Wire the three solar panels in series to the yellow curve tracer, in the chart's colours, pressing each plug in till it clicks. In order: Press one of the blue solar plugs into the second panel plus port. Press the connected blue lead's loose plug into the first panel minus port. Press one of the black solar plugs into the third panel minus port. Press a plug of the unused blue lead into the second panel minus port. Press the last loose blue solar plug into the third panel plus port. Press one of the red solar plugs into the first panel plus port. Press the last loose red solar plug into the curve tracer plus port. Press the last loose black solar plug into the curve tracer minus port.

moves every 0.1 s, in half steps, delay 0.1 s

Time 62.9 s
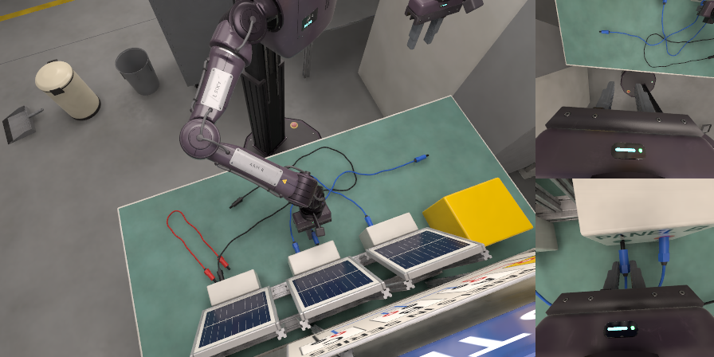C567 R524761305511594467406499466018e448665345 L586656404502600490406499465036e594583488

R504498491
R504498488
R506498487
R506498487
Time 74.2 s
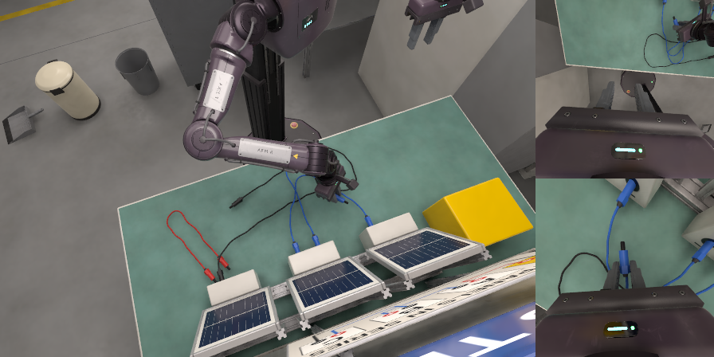C567 R541753334529594482446500416018e448666346 L586656404502600490406499465036e593583487

R400498452500530500500
R400502452500528500500
R400506452500526500500
R403508453498524501500
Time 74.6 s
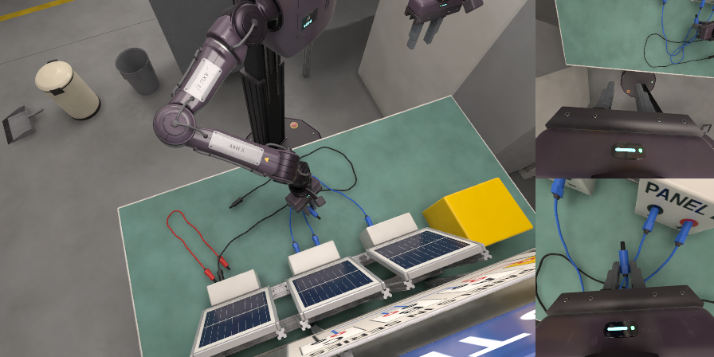C567 R519753323524594476428501431018e434654350 L586656404502600490406499465036e594583487

R403508453498522501500
R402508454500520500500
R402510454500520500500
R402510454500520500500
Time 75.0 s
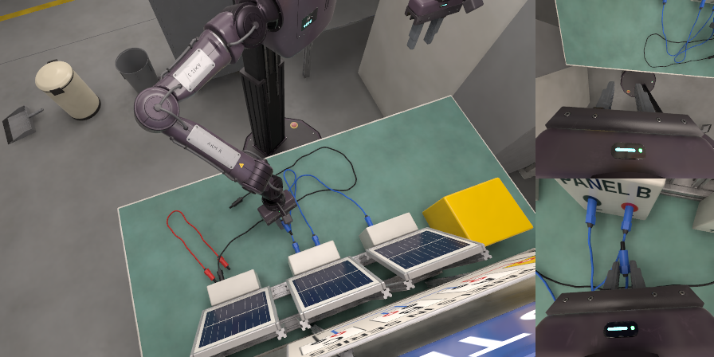C567 R497756312519594472417500444018e427645354 L586656404502600490406499465036e594583488

R402510454500520500500
R403512453500520500500
R409512447498518501500
R415512441498516501500
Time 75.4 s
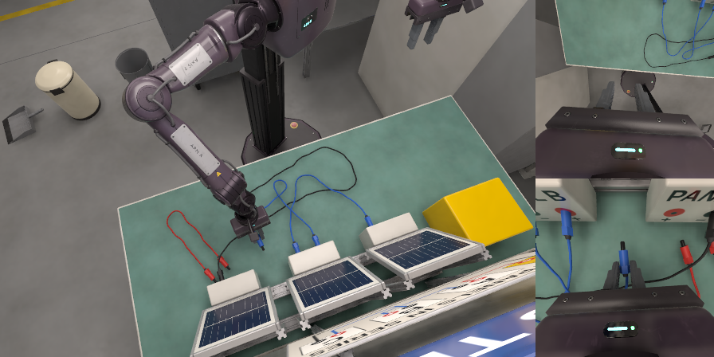C567 R475759300515594470409501458018e424639357 L586656404502600490406499465036e594583488

R438512444500510500500
R465510453500504500500
R486504474
R496500490
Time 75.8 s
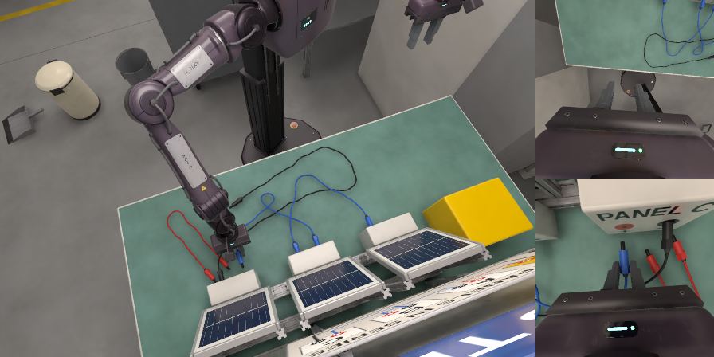C567 R461762288512594468406501465018e425642355 L586656404502600490406499465036e594583488

hold
hold
hold
hold
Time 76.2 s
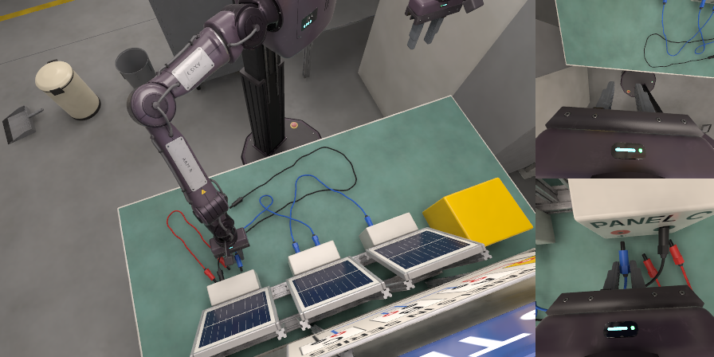C567 R461762286512594468406500465018e425643355 L586656404502600490406499465036e594583488

hold
hold
R502496503
R505498504
